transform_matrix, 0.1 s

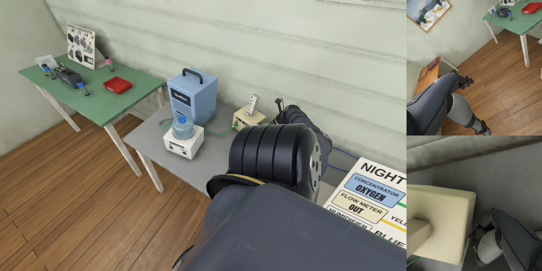R 165 -716 50, 72 50 -48, -28 -42 -86, 0, tips 21 44 80, 17 47 124, 6 44 74, -10 40 66, -22 39 59. L 428 219 468, 0 0 -100, -100 0 0, 96, tips 15 12 123, 21 -106 124, 4 -106 125, -13 -107 122, -28 -104 102. Base. Head -58 50. Camera 88 -64 738, 34 -55 -76, -85 -53 0
right matrix: 0.632 -0.279 0.723 0.165 -0.758 -0.417 0.502 -0.716 0.161 -0.865 -0.475 0.050; gripper: 0.000; thumb: 0.021 0.044 0.080; index: 0.017 0.047 0.124; middle: 0.006 0.044 0.074; ring: -0.010 0.040 0.066; little: -0.022 0.039 0.059
left matrix: 0.000 -1.000 0.002 0.428 -1.000 0.000 -0.001 0.219 0.001 -0.002 -1.000 0.468; gripper: 0.096; thumb: 0.015 0.012 0.123; index: 0.021 -0.106 0.124; middle: 0.004 -0.106 0.125; ring: -0.013 -0.107 0.122; little: -0.028 -0.104 0.102
base: 0.000 0.000 0.000
head: -1.011 0.872

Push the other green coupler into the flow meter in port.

right matrix: 0.627 -0.271 0.730 0.177 -0.759 -0.423 0.495 -0.720 0.174 -0.865 -0.471 0.052; index: 0.018 0.045 0.124
left matrix: 0.000 -1.000 0.000 0.430 -1.000 0.000 0.000 0.218 0.000 0.000 -1.000 0.468
head: -1.008 0.871
